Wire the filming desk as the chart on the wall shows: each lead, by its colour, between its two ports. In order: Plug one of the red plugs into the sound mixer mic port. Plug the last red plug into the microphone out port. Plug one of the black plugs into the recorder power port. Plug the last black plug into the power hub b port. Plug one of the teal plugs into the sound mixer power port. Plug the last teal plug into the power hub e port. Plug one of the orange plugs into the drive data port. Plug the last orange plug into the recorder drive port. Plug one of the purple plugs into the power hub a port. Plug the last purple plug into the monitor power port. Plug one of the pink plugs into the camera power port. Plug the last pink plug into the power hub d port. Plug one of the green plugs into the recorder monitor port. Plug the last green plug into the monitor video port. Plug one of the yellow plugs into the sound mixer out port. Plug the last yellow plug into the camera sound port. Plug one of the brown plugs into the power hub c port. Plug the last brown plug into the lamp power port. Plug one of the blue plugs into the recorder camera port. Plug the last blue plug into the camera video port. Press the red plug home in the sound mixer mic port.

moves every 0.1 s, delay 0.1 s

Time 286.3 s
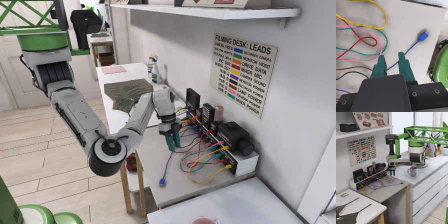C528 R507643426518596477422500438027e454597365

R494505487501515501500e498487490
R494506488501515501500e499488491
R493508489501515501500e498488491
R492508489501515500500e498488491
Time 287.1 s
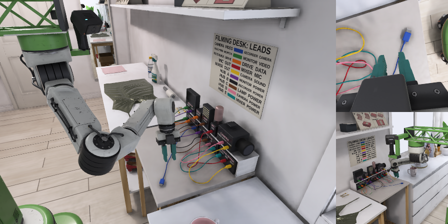C528 R500650416506596474402500478027e451591358

R491511490500515500500
R491511489500515500500
R492514490500515500500
R492517491500515500500
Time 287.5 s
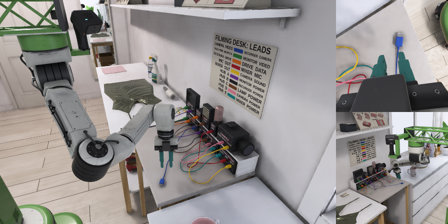C528 R497655412500597474400500501027e446596357

R493518492500513500500
R493517493500511500500e492510500
R495513496500508500500
R497507497500505500500
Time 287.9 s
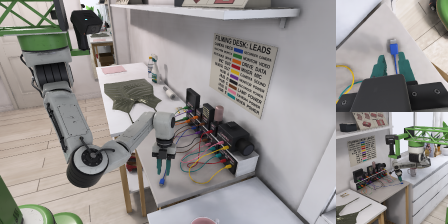C528 R494663408495597474402500519027e442601357

hold
R500501499500501500500
R500500500
hold
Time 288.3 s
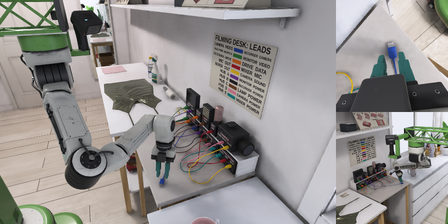C528 R493664408494597475403500522027e441601357

hold
R500502500
R499504500
R499507500
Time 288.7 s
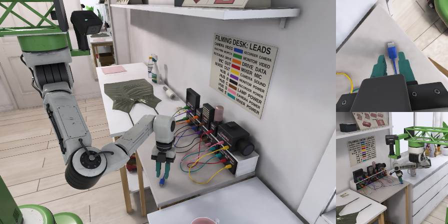C528 R493665408494597475403500522027e441602358

R499510499500501500500
R498511499
R498510499
R500507498
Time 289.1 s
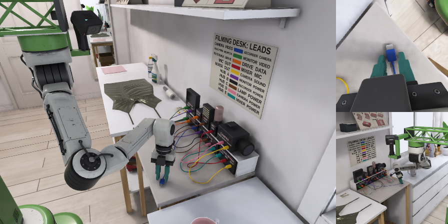C528 R493669408494597475403500523027e440604358

R501504498
R500502499
hold
hold
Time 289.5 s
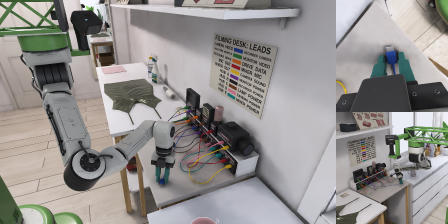C528 R493670407494597475403500523027e440604358

hold
R500499501500500500473
hold
R500500500
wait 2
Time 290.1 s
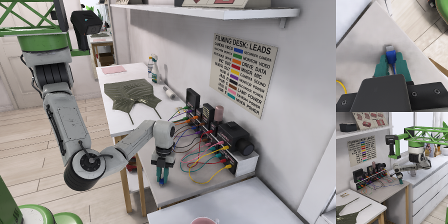C528 R493670407494597475403500523018e440604358

hold
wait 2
R500496501500497500500
R500492503500495500500
R500489505500492500500e507489498
